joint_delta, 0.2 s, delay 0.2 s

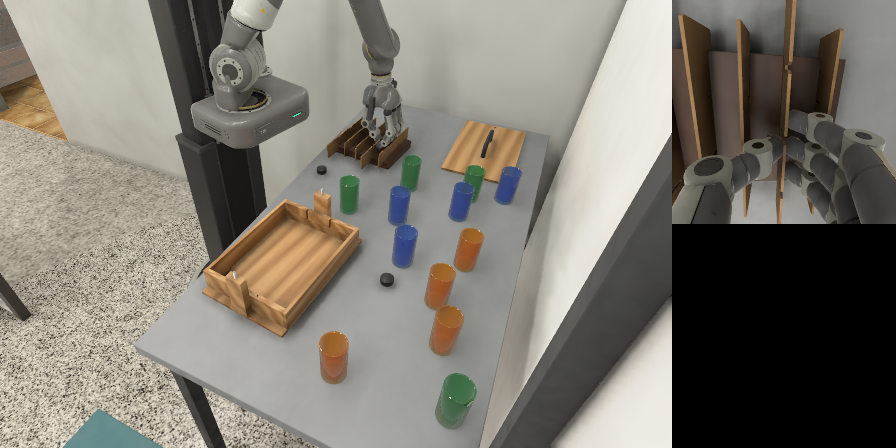R joints -31 24 27 132 -42 31 70, 303 323 59, 9 1 -100, 99 14 9, 0, tips 0 -11 175, 30 9 178, 0 9 178, -30 9 177. Torso joints 780. Base. Camera 968 -676 741, -49 57 -66, 76 65 0

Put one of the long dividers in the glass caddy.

R547452540508547537430500t500522488i500488494m500488494r500488495 B500500500
